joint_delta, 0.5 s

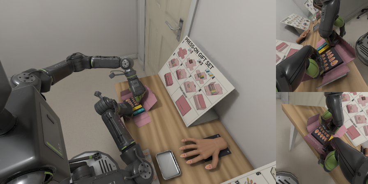R joints 60 5 -80 109 28 -100 77, 384 93 801, -5 -1 -100, 98 21 -5, 0, tips 18 38 105, 19 52 106, 7 44 67, -10 40 60, -21 40 54. L joints 60 45 -62 87 105 -69 -58, 485 149 812, 1 -11 -99, -2 99 -12, 0, tips 17 -41 105, 19 -51 107, 7 -45 63, -10 -43 56, -22 -42 51. Torso joints 330. Base. Camera 265 -346 1548, 27 58 -77, 90 -44 -2

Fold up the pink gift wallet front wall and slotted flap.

R504505470545427489527500t502516490i504484487m500500496r500501496l500501497 L490497495492498505490500t504478484i505520484m500500500r500500500l500500500 B500500500
